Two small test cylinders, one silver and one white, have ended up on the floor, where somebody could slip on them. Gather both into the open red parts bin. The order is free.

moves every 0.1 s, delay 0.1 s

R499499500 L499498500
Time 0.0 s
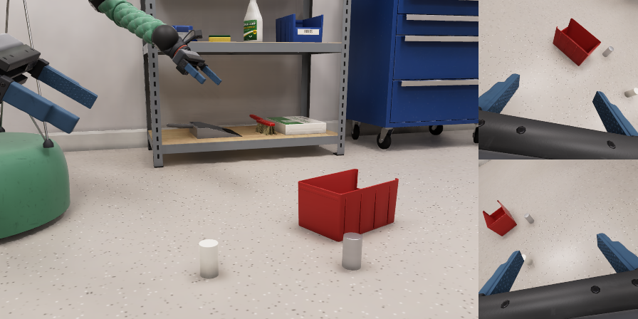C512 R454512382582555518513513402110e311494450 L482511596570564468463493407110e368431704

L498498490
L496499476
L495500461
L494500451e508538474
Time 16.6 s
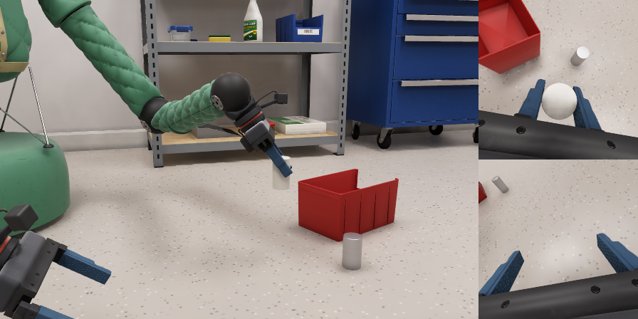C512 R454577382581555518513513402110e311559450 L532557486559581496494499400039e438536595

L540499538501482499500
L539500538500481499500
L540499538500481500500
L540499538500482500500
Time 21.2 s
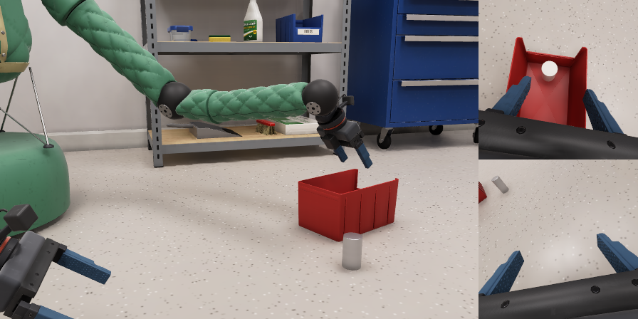C512 R454577382581555518513513402110e311560450 L578560524553580528546500411088e452524588

L479490444500519500500
L480493445500520499511
L480495446500520499500e495504486
L479497444500520499500
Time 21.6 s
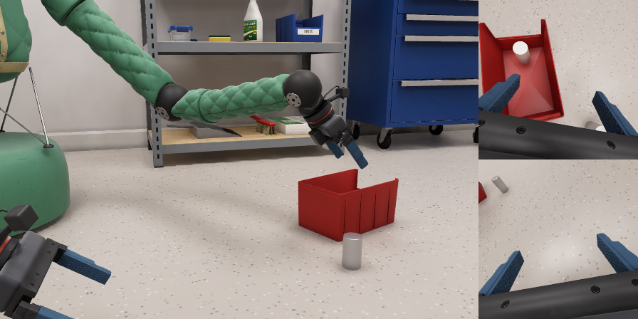C512 R454577382581555518513513402110e311560450 L569556502560579512520500402110e451525586

L479499443499520499500
L480504445499519499500
L482518451499518499500
L485532462500516499500e492507485
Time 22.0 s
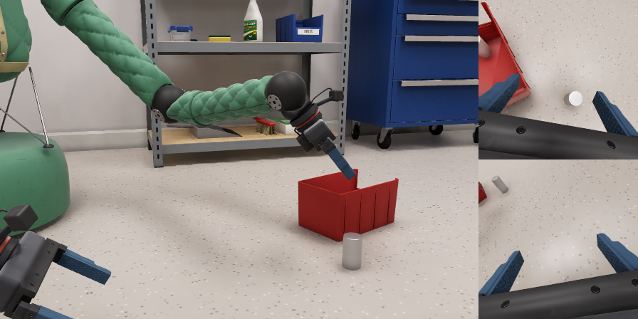C512 R454577382581555518513513402110e311559450 L560556478562578494491500400110e449526579

L490544477500511500500e490509488
L496547489499507500500e490508491
L499539497
L499528500
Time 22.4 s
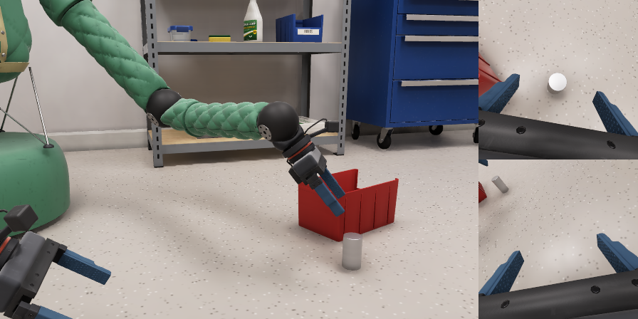C512 R454578382581555518513513402110e311559450 L556573466560578484474500403110e446529575

L500513501
hold
hold
hold
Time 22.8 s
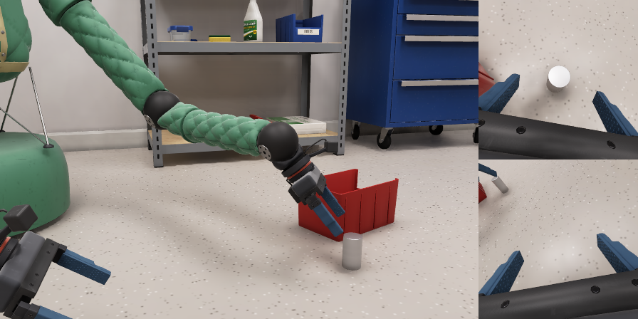C512 R454577382581555518513513402110e311559450 L555581466560578483473500404110e445530574

hold
hold
L500499500
hold
L500499500
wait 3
L508509498
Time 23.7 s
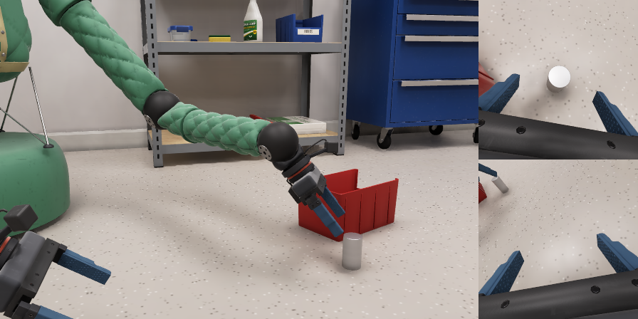C512 R454577382581555518513513402110e311559450 L556582466560578483473500404110e445530574

L517520496500500500485
L520524494
L519522494501501499473
L515518495
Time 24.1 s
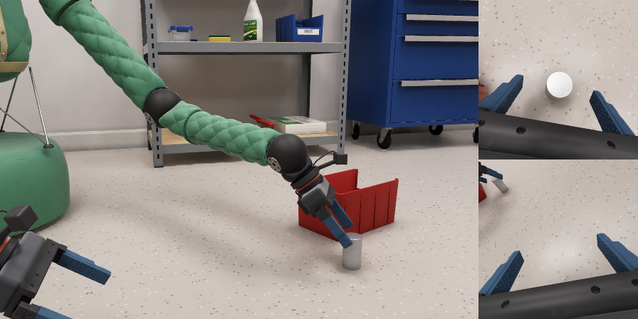C512 R454578382581555518513513402110e311559450 L561589464560578483473500404095e446527567

L510512497
L505505499
hold
hold
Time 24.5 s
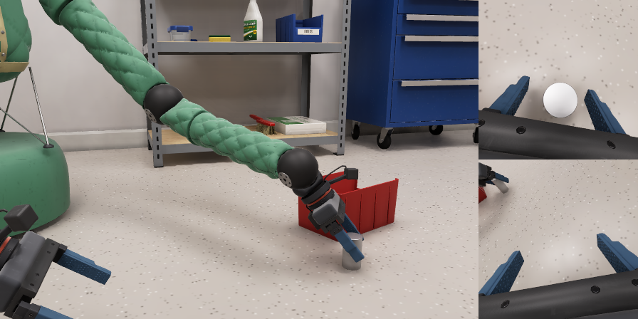C512 R454578382581555518513513402110e311559450 L566596463560578483473501404083e448524561

L500498501499500500460
L500498500499500500460
L500498500500500500460
L500498500500500500460
